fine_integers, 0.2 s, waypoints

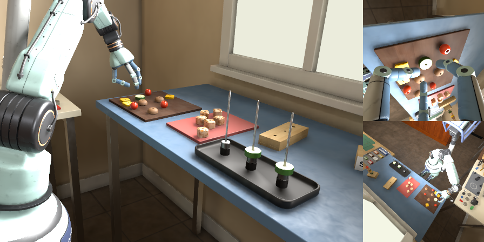R 279 553 66, 37 -11 -92, 89 -26 39, 44, tips 0 -16 133, 32 19 147, -32 19 146. Base. Camera 108 -740 405, 26 90 -35, 96 -27 3
27896,55264,6592,22410,16840,3345,4437,0,-1590,13286,3218,1889,14656,-3222,1889,14647,0,0,0

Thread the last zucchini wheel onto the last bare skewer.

28644,54967,4291,22422,16846,3361,4398,0,-1597,13285,3158,1842,14675,-3205,1859,14644,7,6,-1
